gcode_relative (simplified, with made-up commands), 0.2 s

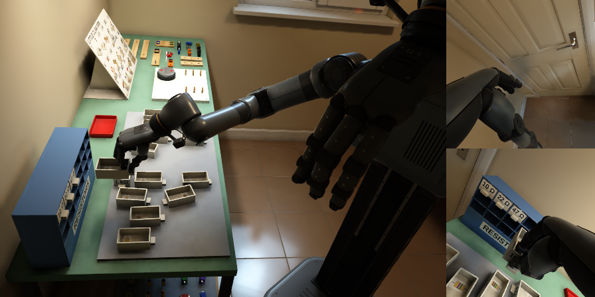R 594 -483 179, 16 -11 -98, 83 -52 20, 0, tips 16 40 122, 24 53 124, 6 52 124, -13 42 57. L 603 60 581, 0 0 -100, -100 0 0, 96, tips 17 13 122, 29 -106 123, 6 -107 125, -18 -107 121. Camera 923 182 812, -57 -55 -61, -75 65 11

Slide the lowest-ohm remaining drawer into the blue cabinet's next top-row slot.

T1 G91 G1 X18.7 Y-16.5 Z5.7 A0.0 B-0.3 C0.1 S0.0
